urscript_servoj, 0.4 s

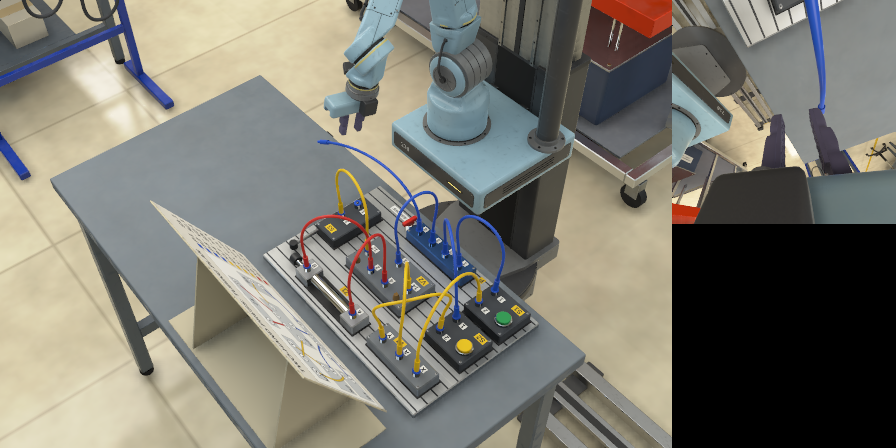R joints -100 -10 -85 134 -38 49 -62, 384 25 166, 16 -8 -98, 98 -13 17, 26. Torso joints 455. Base. Camera 1201 1160 1398, -37 -56 -74, -80 60 -5
servoj([-1.7412, -0.1793, -1.4820, 2.3403, -0.6685, 0.8507, -1.0818])
rq_move(163)
set_torso([0.455])
set_base([0.000, 0.000, 0.0000])

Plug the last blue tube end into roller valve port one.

servoj([-2.1332, -0.1907, -1.8551, 2.3091, -0.9902, 0.8883, -0.9209])
set_torso([0.456])
